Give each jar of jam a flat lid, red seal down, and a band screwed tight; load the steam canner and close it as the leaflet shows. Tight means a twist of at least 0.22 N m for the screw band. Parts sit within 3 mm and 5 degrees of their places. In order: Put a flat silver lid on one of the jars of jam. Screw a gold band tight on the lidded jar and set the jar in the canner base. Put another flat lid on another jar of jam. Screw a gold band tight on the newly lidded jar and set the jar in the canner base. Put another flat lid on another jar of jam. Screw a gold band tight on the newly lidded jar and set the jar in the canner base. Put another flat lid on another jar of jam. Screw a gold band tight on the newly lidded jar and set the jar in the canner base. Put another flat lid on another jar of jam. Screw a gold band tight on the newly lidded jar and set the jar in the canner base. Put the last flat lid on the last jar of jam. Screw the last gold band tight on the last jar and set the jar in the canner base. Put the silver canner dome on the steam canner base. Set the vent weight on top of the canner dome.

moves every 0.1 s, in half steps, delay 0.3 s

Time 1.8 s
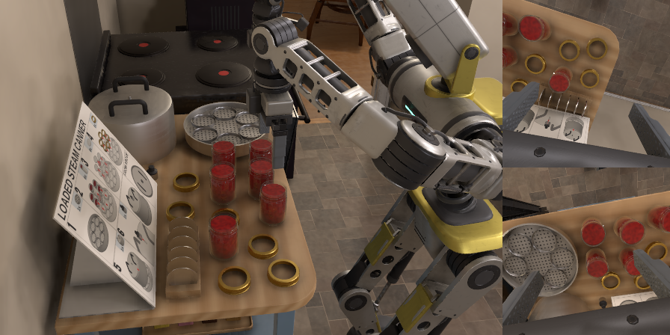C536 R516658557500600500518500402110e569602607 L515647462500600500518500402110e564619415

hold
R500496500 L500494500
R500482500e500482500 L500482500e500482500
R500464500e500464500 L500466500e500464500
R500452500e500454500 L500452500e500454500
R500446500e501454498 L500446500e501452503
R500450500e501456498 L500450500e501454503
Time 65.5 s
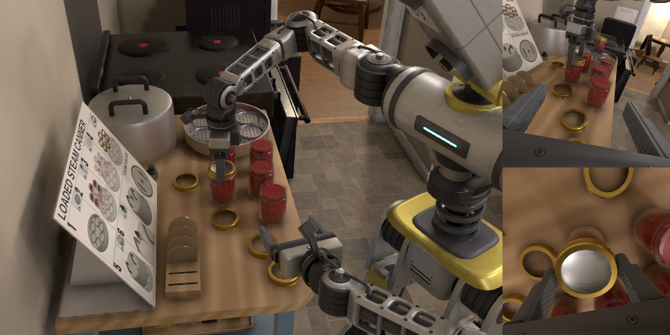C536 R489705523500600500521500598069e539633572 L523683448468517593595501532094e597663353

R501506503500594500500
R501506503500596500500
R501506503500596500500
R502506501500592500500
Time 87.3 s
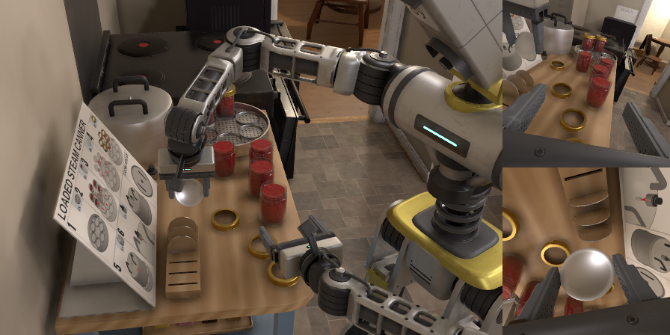C536 R474689487498599516400500491063e507628542 L523683448469518593595500532094e598663354

R523498620443500493500
R522498621443500493500
R521498623443500493500e601522546
R521498623442500495500e575530527
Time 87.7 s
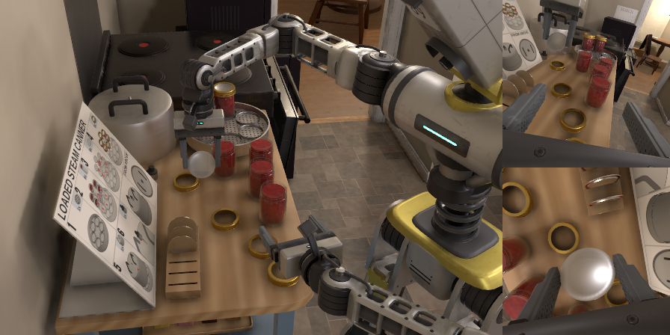C536 R479689512503597474400500491063e535633570 L524683448469518593595500532094e598663354

R522502621445500494500
R524510618448500494500
R520524601458498496500
R514536581473498498500
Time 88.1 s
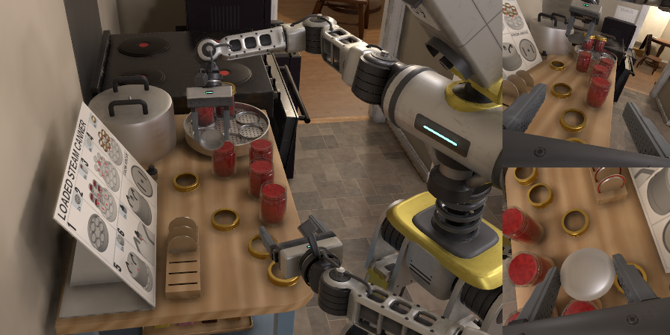C536 R484689538506577437400500491063e552638577 L524683448469518593595500532094e598663354

R509538555487498499500 L500500500
R505534534496500500500
R503524518
R501516510500500500500
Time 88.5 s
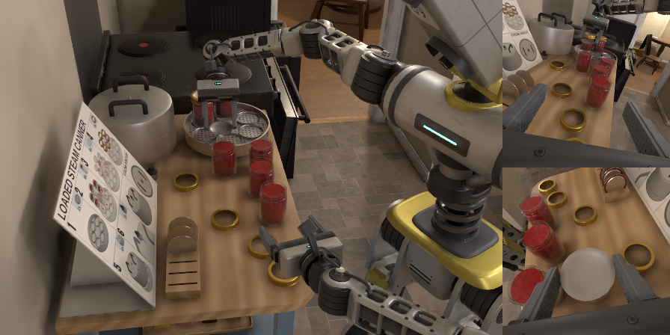C536 R488695556507560420400500491063e548640575 L523683448469518593595500532094e598663354

R500508504
hold
hold
R503504480e516510505
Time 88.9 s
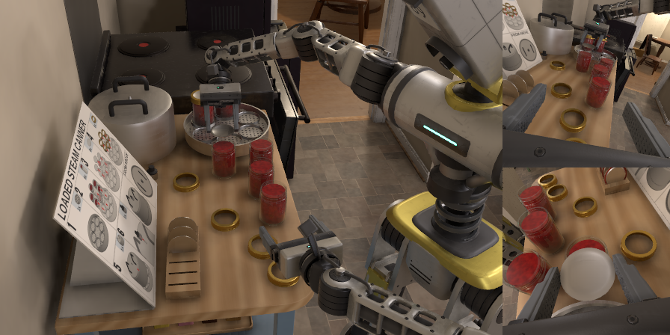C536 R488699559507560420400500491063e545641574 L524683448469518593595500532094e598663354

R505506461
R504504455
R504504463
R503508476
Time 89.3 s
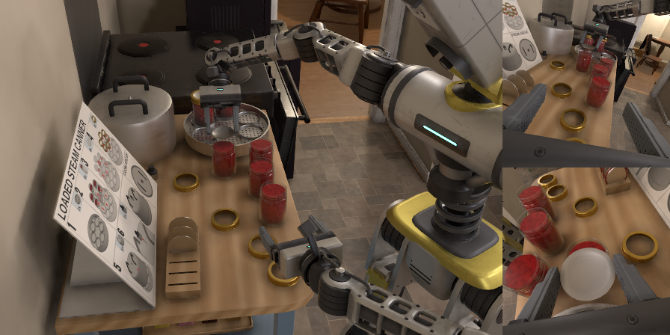C536 R488699555507560420400500491063e548642575 L523683448469518593595500532094e598663354

R502510489
R499508497
hold
R500502500
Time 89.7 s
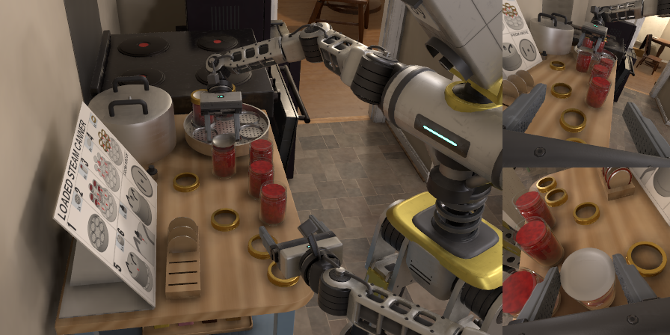C536 R489701550507560420400500491063e550642576 L524683448469518593595500532094e598663354

hold
R500502500500500500514
R500502500500500500513
hold
hold
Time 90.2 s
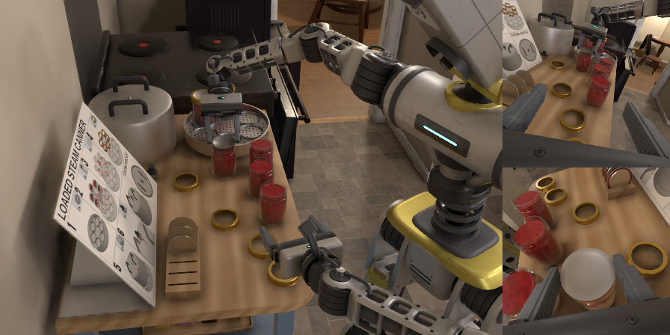C536 R489701549507560420400500491072e550642576 L524683448469518593595500532094e598663354

R499496502
R498484508
R495468516501500498512
R483460508506500499500
R467460492511502497500
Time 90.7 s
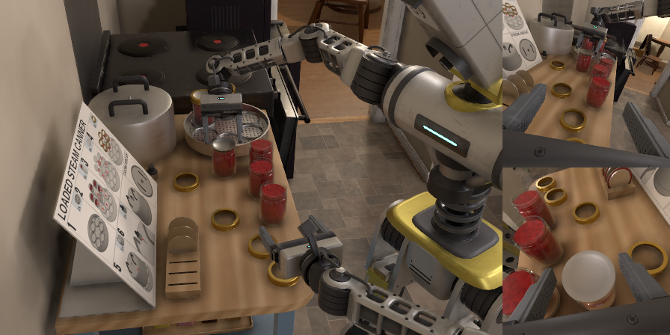C536 R489701550507560420400500491076e550642576 L524683448469518593595500532094e598663354

R454476472529508494500
R448498459550514491500
R447514456563518489500
R449526461568522492500
